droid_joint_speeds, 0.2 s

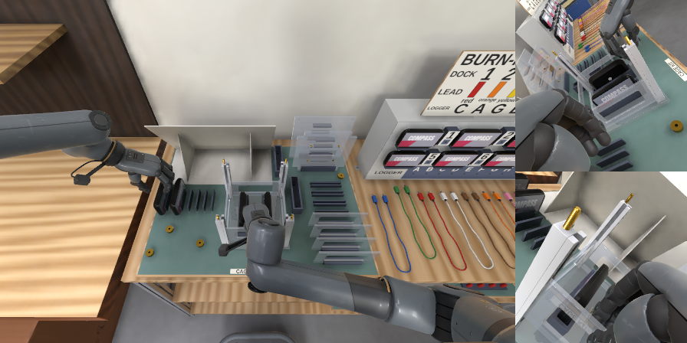R joints 18 30 -71 112 -12 -76 75, 422 12 133, 4 0 -100, 99 13 4, 1, tips 16 39 123, 24 57 125, 6 56 124, -13 53 121. L joints 75 80 -98 97 138 -43 -78, 515 285 213, -1 0 -100, -16 99 0, 33, tips 16 -22 124, 26 -72 125, 6 -71 125, -15 -72 121. Torso joints 887. Base. Head -1 52. Camera 126 -1 775, 62 -1 -78, -1 -100 0

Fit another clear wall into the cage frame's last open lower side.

[-0.04, -0.03, -0.07, -0.28, -0.11, 0.24, 0.12, 1.00, 0.000, 0.000, 0.000, 0.000, 0.000, 0.000, 0.000, 0.000, 0.000, 0.000, 0.000, 0.000, 0.00, 0.00, 0.00, 0.00, 0.00, 0.00, 0.00, 0.65, 0.000, 0.000, 0.000, 0.000, 0.000, 0.000, 0.000, 0.000, 0.000, 0.000, 0.000, 0.000, 0.000, 0.000, 0.000, 0.00, 0.00, 0.00]
